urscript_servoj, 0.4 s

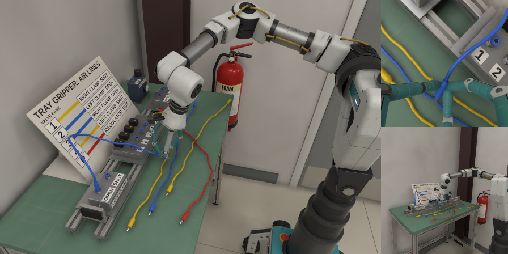R joints 108 12 -108 83 -89 69 -35, 609 90 70, 29 5 -96, 27 -96 4, 6, tips 0 -13 199, 8 6 199, 0 6 196. Torso joints 312. Camera 330 738 740, 21 -76 -62, -96 -27 1
servoj([1.8926, 0.2070, -1.8909, 1.4406, -1.5572, 1.1961, -0.6084])
rq_move(246)
set_thumb([0.000, -0.013, 0.199])
set_index([0.008, 0.006, 0.199])
set_middle([0.000, 0.006, 0.196])
set_torso([0.312])

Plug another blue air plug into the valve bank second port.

servoj([2.0417, 0.1925, -2.0000, 1.6871, -2.0641, 1.1911, -0.0056])
rq_move(199)
set_thumb([0.000, 0.018, 0.186])
set_index([-0.021, -0.022, 0.179])
set_middle([0.023, -0.016, 0.180])
